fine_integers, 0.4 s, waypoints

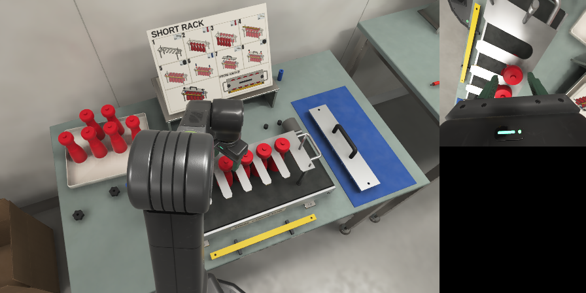R 402 -311 247, 0 0 -100, 94 35 0, 64. Base. Camera 40 -63 1082, 42 -26 -87, -51 -86 1
40168,-31068,24686,-17962,-25765,65,6384,0,0,0

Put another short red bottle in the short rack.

42393,-29725,31799,-17631,-26007,54,6384,4,11,0
